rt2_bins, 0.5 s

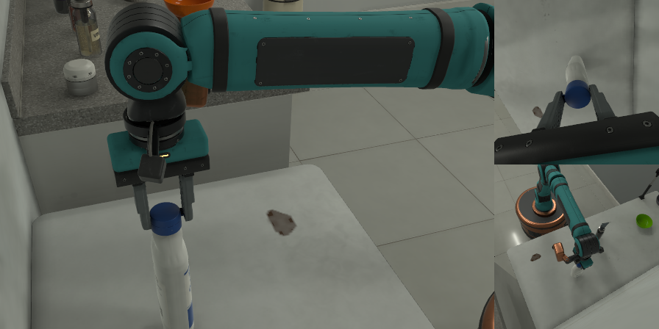R 927 -118 994, 0 0 -100, 100 2 0, 43. Camera 986 424 1459, -24 -77 -59, -95 30 0

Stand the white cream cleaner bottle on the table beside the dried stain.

0 63 88 129 127 129 172 179
